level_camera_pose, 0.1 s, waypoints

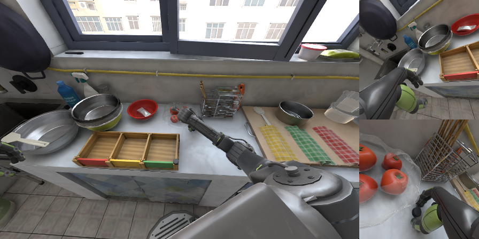R 92 597 517, 1 100 1, 70 -1 71, 37, tips 15 21 124, 24 73 125, 7 72 125, -10 40 66, -22 39 59. L -523 371 163, 0 100 0, 45 0 -89, 34, tips 15 -22 125, 24 -71 126, 6 -71 126, -10 -40 66, -21 -39 60. Base. Head -25 45. Camera 613, 0 71 71, 100 0 0
R523649379501600501570499571037t500500500i500500500m500500500r500500500l500500500 L369593291500600500545500411034t500500500i500500500m500500500r500500500l500500500 B500500500 E500500

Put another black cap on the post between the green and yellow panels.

R523649379501600501570499571036l501501498 Lt500501500 E502500
